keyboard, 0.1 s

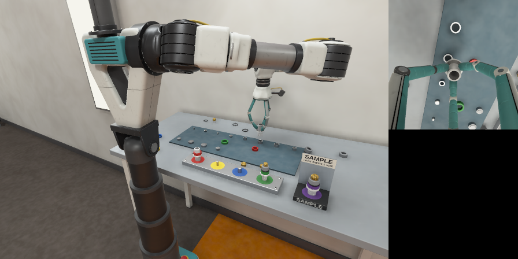R 284 458 956, 0 100 0, -76 0 -65, 19, tips 0 -15 198, 15 9 199, -14 8 199. Base. Camera 561, -3 42 91, 100 8 0

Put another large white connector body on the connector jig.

> a10 r1 s15 x15
